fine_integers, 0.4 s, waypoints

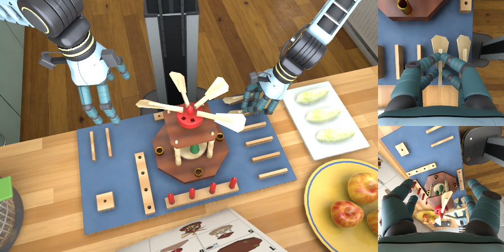R 509 -138 243, 3 17 -98, -99 14 0, 99, tips 19 -58 131, 19 58 131, -19 58 131, -19 -58 131. L 431 206 47, 8 -45 -89, -99 -17 0, 0, tips 19 5 131, 19 -6 132, -19 -11 130, -19 8 130. Base. Camera 886 -4 738, -51 4 -86, 8 100 0
50861,-13812,24304,-19647,22685,1720,9908,1893,-5773,13072,1857,5755,13117,-1857,5792,13117,-1857,-5809,13120,43108,20571,4721,21371,-18025,5124,0,1859,493,13116,1857,-606,13159,-1857,-1087,13027,-1857,849,13036,0,0,0

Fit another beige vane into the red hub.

50854,-13867,24308,-19654,22789,1648,9887,1890,-5783,13071,1857,5700,13116,-1857,5746,13118,-1857,-5758,13122,43108,20571,5521,21281,-18060,5040,0,1859,-367,12685,1857,738,12479,-1857,-74,12579,-1857,-163,12548,0,0,0
